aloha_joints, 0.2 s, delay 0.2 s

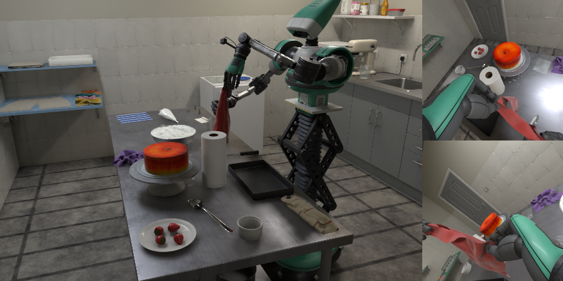R joints 16 47 -41 110 110 -1 23, 488 -44 1106, 18 98 -4, 98 -18 2, 0, tips 15 39 125, 20 52 126, 4 50 127, -13 47 122, -28 49 109. L joints 94 35 -73 101 65 -105 113, 510 96 1249, 7 -31 -95, -66 -73 19, 0, tips 15 -42 125, 22 -51 126, 3 -49 126, -13 -47 121, -27 -49 109. Torso joints 399. Base. Camera 1141 1676 1594, -31 -89 -34, -94 33 -1
[1.633, 0.612, -1.273, 1.763, 1.142, -1.841, 1.965, 0.00, 0.015, -0.042, 0.125, 0.022, -0.051, 0.126, 0.003, -0.049, 0.126, -0.013, -0.047, 0.121, -0.027, -0.049, 0.109, 0.283, 0.815, -0.711, 1.915, 1.915, -0.015, 0.397, 0.00, 0.015, 0.039, 0.125, 0.020, 0.052, 0.126, 0.004, 0.050, 0.127, -0.013, 0.047, 0.122, -0.028, 0.049, 0.109, 0.399, 0.000, 0.000, 0.000]

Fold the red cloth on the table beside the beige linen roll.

[1.593, 0.647, -1.249, 1.786, 1.177, -1.840, 2.025, 0.00, 0.017, -0.060, 0.118, 0.020, -0.038, 0.120, 0.004, -0.043, 0.123, -0.013, -0.048, 0.121, -0.027, -0.049, 0.109, 0.283, 0.770, -0.539, 1.832, 1.988, -0.412, 0.292, 0.00, 0.017, 0.058, 0.117, 0.019, 0.039, 0.121, 0.005, 0.042, 0.122, -0.013, 0.047, 0.122, -0.028, 0.049, 0.109, 0.400, 0.000, 0.000, 0.000]
